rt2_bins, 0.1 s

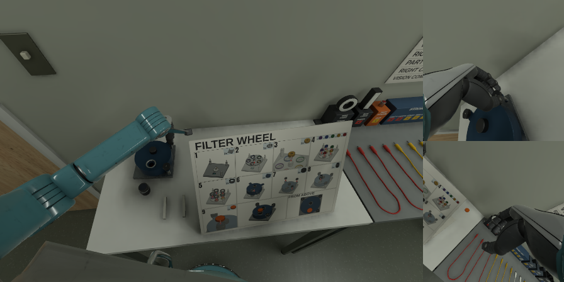R 468 -439 343, 0 0 -100, 92 39 0, 34, tips 15 22 125, 24 72 125, 6 71 125. L 527 243 67, 0 0 -100, -93 -37 0, 14, tips 20 -32 124, 25 -59 125, 6 -61 125. Base. Head 10 52. Camera 121 13 621, 60 11 -79, 18 -98 0

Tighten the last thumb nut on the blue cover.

0 128 128 128 128 128 128 163 128 128 128 128 128 128 128 128 128 127 129 129 128 128 123 254 128 128 128 128 128 128 128 128 128 128 128 128 128 128
